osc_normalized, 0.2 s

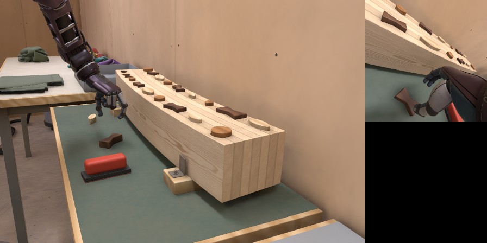R 321 -481 854, -1 0 -100, 31 -95 -1, 49, tips 12 8 104, 20 70 105, 5 70 105, -9 33 56, -18 33 50. Base. Camera -355 -1117 1126, 82 48 -31, 51 -86 1

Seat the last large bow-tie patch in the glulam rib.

[-0.009, 0.023, -0.173, 0.003, -0.001, -0.135, -0.22, 0.000, 0.000, 0.000, 0.000, 0.000, 0.000, 0.000, 0.000, 0.000, 0.000, 0.000, 0.000, 0.000, 0.000, 0.000, 0.000, 0.000, 0.000]
